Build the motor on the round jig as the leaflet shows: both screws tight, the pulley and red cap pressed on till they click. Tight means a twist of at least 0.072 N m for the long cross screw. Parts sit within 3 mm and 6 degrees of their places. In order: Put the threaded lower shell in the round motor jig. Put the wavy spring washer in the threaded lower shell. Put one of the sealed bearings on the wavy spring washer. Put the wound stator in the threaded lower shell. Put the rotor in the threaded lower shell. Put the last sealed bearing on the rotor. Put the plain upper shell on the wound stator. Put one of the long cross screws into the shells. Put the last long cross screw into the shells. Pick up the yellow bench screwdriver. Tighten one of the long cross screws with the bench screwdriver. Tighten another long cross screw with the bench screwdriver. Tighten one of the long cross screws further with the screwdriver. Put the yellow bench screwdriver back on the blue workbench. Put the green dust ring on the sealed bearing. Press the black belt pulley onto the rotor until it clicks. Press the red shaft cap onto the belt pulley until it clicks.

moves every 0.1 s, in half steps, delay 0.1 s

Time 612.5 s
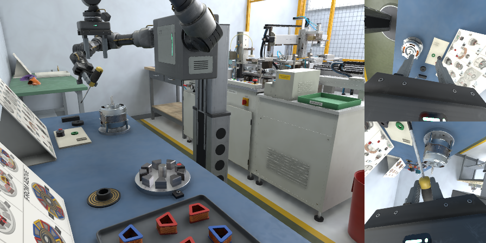C517 R394552561547553429555545570026e383498670 L420520503500600500417500444055e467436464

R484564588521464567500 L547566423
R484562593522458566500 L549566426e533538432
R484562593525454560500 L548566428e536538435
R481562594526452558500 L547566425e539542437
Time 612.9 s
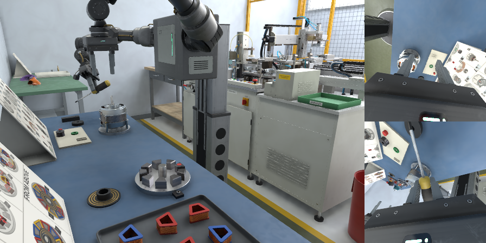C517 R391563577535577447517550585026e384492672 L428532490500600500417500444055e472442452

R481562594529450553500 L545564426e538554434
R480558591531448550500 L542558432
R479560593534444547500e491480470 L533546445
R480562591537444542500 L523532465
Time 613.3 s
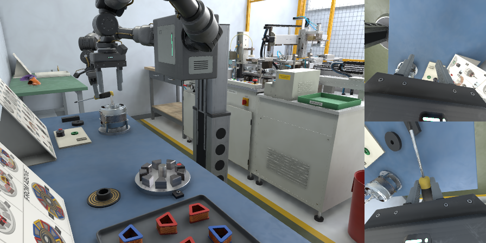C517 R386577597515596477464527590026e384485670 L438545475500600500417500444055e481454437

R484562579534450534500 L511516483
R487558561528460524500 L503506495
R492554537518476514500 L500500500
R497552519
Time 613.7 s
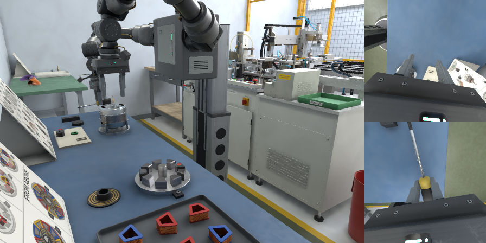C517 R383588610501600499438502578026e381488663 L439548472500600500417500444055e483455436

R499550506
R499544502e497546501
R500528500
hold
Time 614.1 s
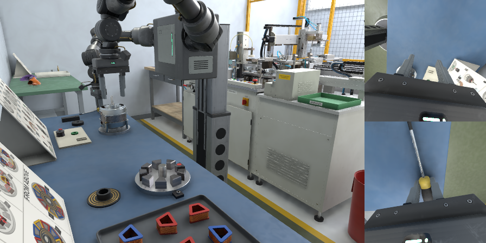C517 R383596611501600500437501578026e380494663 L439547472500600500417500444055e483455436

hold
hold
R503500499500500500524
hold
R500500500
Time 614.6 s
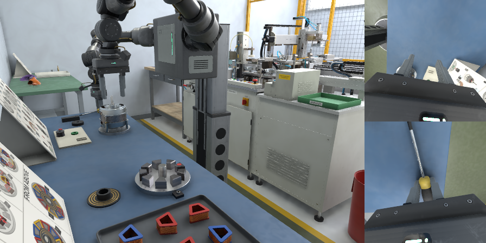C517 R383597611500600499437501578028e380495663 L439548472500600500417500444055e483455436

hold
hold
hold
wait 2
R500474500 L482514513500510500487
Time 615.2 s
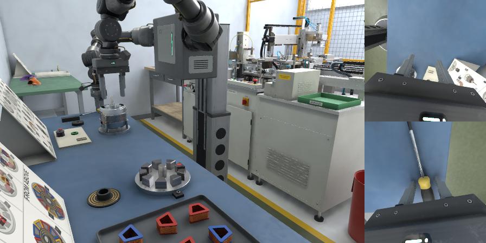C517 R383597611500600499437501578050e380495663 L439547472500600500417500444055e483455436

R501446498 L462528530500522500500
R500418491 L439542548500534500500
R500408482 L427550559500542500500
R501404467 L420556564500546500500
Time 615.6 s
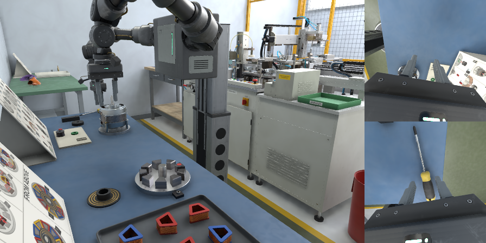C517 R383583609500600499437501578050e381487664 L429555481501600500407500462042e469459442

R504406453e496432460 L417558565499548502500e408534569
R503410445e498432452 L418558563499546502500e415534573
R502416447e503428450 L420558564502546501500e420538576
R504432457e507430456 L419558566502548501500
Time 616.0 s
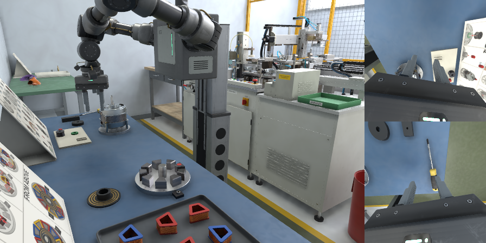C517 R384567601500600499437501578050e381477659 L414565492501600500401501490042e455465453

R502452470 L419558566499548502500
R501474485500500500500 L419556566499548502500
R500490496 L419556566499546502500
L420556564501546503500
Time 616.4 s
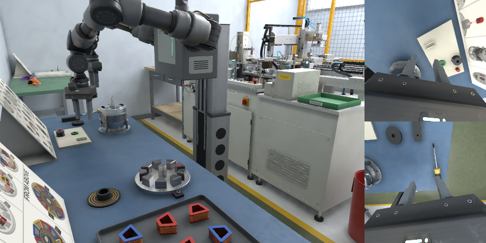C517 R384558596500600499437500578050e382466652 L396578507501600500404501527042e437476474

L425552558501542503500
L440542546499534502500
L457528532499524502500e481542551
L478514516e492528520
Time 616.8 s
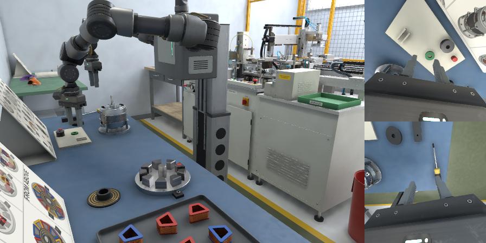C517 R384558596500600499437500578050e382466652 L384587516501600500412501548042e431483488

L492504503501504503500e498510504
hold
hold
L502500501500500500500
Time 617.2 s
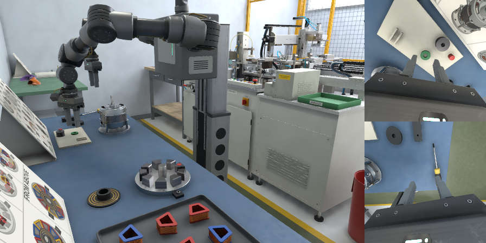C517 R384558595500600499437500578050e382466652 L383588517500600500414500551042e430487490

hold
hold
hold
L500518500
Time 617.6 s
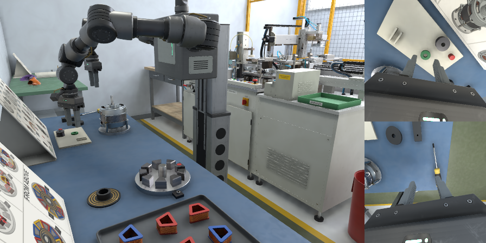C517 R384558596500600499437500578050e382466652 L383588517500600500414500551042e430487490

L500534500
L500544500e495548504
Re501498498 L497540501e497544505
L500526500e499526502
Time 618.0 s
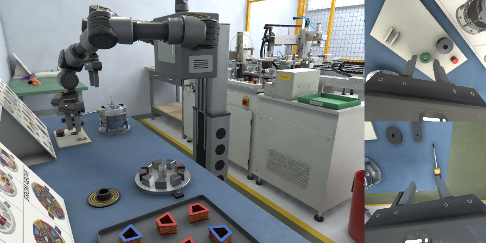C517 R384558596500600499437500578050e382466652 L382594517500600500414500551042e430492491

L502512501500502500500e500512500
hold
hold
hold
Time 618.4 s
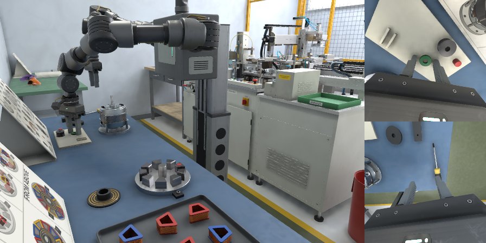C517 R384558596500600499437500578050e382466652 L383596517500600500414500552042e430495491

L499500497500500500460
L501500498500500500460
L500498500500500500460
L500498500500500500472
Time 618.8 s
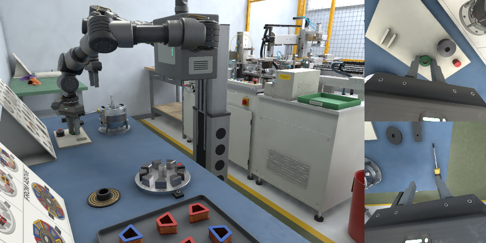C517 R384558596500600499437500578050e382466652 L382596517500600500414500552028e430495491

hold
L500500500
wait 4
L504474502
L510448503
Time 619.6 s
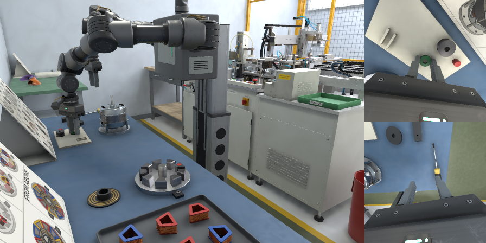C517 R384558596500600499437500578050e382466652 L382596517500600500414500552027e430495491

L527424509
L545420517
L558416523
L563418526
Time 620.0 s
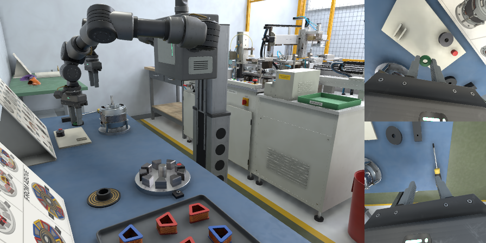C517 R384558596500600499437500578050e382466652 L387584519500600500414500552027e431485486

L565420527e520434479
L567422528e520438483
L569424527e522442484
L573428529e522444489
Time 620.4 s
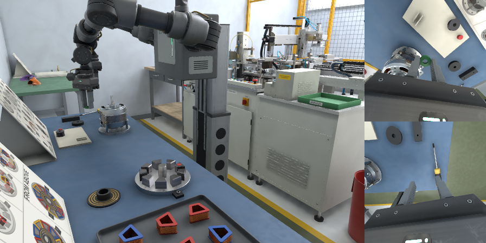C517 R384558596500600499437501578050e382466652 L401565525499600500414499552027e437470480

L577438530e521450495
L578448531
L569468527
L554486521
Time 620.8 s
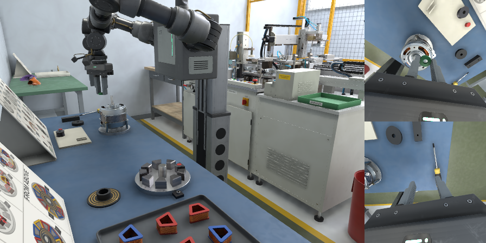C517 R384558596500600499437500578050e382466652 L416554531499600500414499552027e440461479

L532498512
hold
L502500501
hold
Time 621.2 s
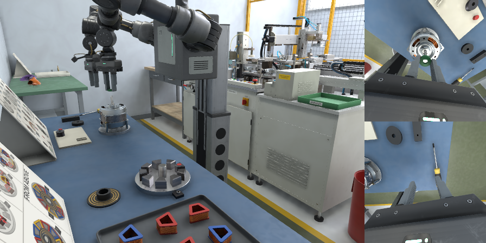C517 R384558596500600499437500578050e382466652 L422553533500600500414500552027e440461479

hold
hold
hold
L499516502
L501534503500498500500
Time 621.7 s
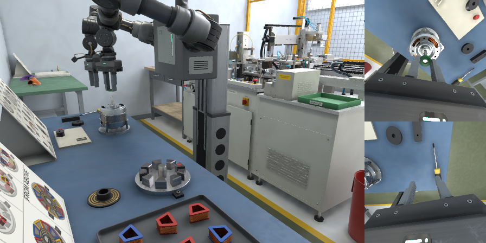C517 R384558596500600499437500578050e382466652 L422554533500600500414500552027e440461479

L501542503
L502540501
L500536500
L500536500
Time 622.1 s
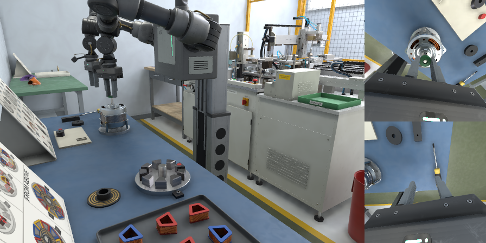C517 R384558596500600499437500578050e382466652 L422561534500600500414500551027e438466480

L500536500
L500534500
L500522500
hold
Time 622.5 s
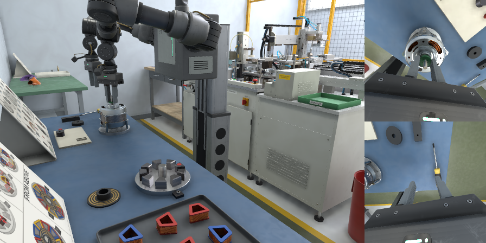C517 R384558596500600499437500578050e382466652 L422566534500600500414500551027e436471480

hold
hold
hold
hold
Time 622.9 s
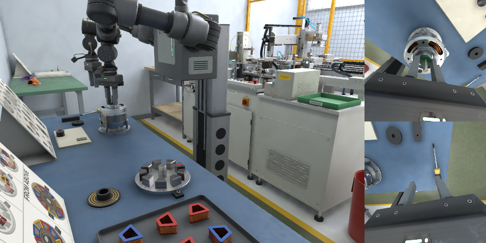C517 R384558595500600499437500578050e382466652 L421568534500600500414500551027e436473480

hold
hold
L500500500500500500514
hold
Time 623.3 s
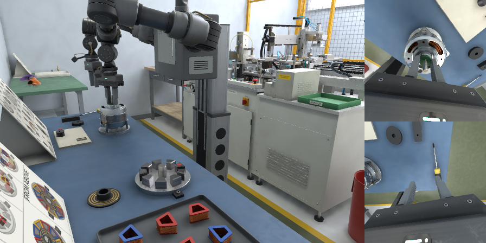C517 R384558596500600499437500578050e382466652 L422568534500600500414500551027e436473480

hold
hold
hold
L501498498
hold
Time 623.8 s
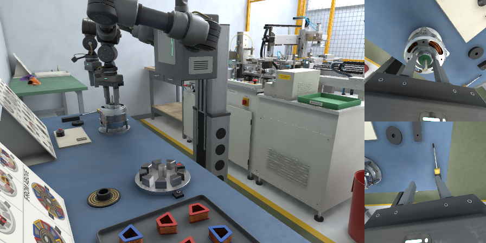C517 R384558596500600499437500578050e382466652 L422568534500600500414500551041e436473480

hold
hold
L500470500e508470502
L498442499500500500504
L485420494500498500500
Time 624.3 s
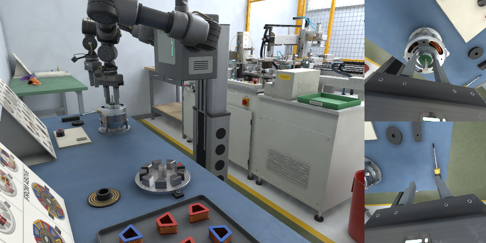C517 R384558595500600499437500578050e382466652 L422566533500600500414500551041e436471480

L470426489500496500500
L442468477500492500500
L421522466500488500500
L408556459500486500500
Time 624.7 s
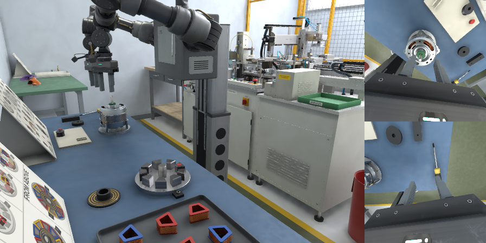C517 R385558596500600499437500578050e382466652 L414554530500600500412500547045e439464479

L407566461500488500500
L411568463500488500500e476548524
L411568463499486502500e475552530
L411566463499486502500
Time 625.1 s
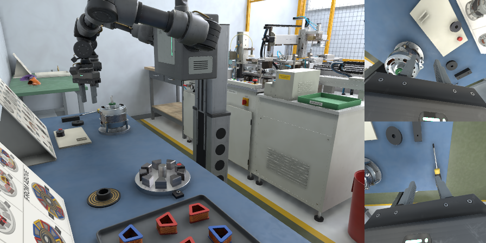C517 R384558595500600499437500578050e382466652 L395567522501600500408501539045e434474483

L413568464499488502500
L413566464499488502500
L416564466499488502500
L433550472499490502500
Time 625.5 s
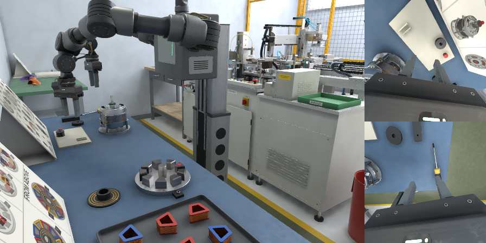C517 R384558595500600499437500578050e382466652 L378580515501600500405501531045e429488494

L454536481498494504500
L476518490
L490508497
hold
